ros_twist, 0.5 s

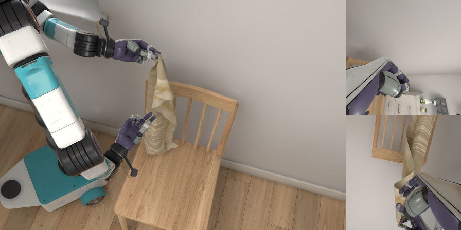R 294 -351 1011, 75 5 66, 48 65 -59, 24, tips 15 28 122, 23 67 123, 6 67 123, -9 31 78, -18 32 70. L 374 -241 1190, 52 -85 7, -73 -39 56, 0, tips 17 -40 123, 23 -52 120, 8 -49 124, -8 -28 64, -17 -31 56. Camera 41 -901 2142, 26 41 -88, 88 -48 3

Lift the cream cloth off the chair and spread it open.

right_twist: {linear: {x: 0.042, y: 0.086, z: -0.043}, angular: {x: 0.39, y: -0.19, z: 0.12}}
right_gripper: {position: 0.024}
right_thumb: {thumb_x: 0.000, thumb_y: 0.000, thumb_z: 0.000}
right_index: {index_x: 0.000, index_y: 0.000, index_z: 0.000}
right_middle: {middle_x: 0.000, middle_y: 0.000, middle_z: 0.000}
right_ring: {ring_x: 0.000, ring_y: 0.000, ring_z: 0.000}
right_little: {little_x: 0.000, little_y: 0.000, little_z: 0.000}
left_twist: {linear: {x: 0.000, y: 0.000, z: 0.000}, angular: {x: 0.00, y: 0.00, z: 0.00}}
left_gripper: {position: 0.000}
left_thumb: {thumb_x: 0.000, thumb_y: 0.000, thumb_z: 0.000}
left_index: {index_x: 0.000, index_y: 0.000, index_z: 0.000}
left_middle: {middle_x: 0.000, middle_y: 0.000, middle_z: 0.000}
left_ring: {ring_x: 0.000, ring_y: 0.000, ring_z: 0.000}
left_little: {little_x: 0.000, little_y: 0.000, little_z: 0.000}
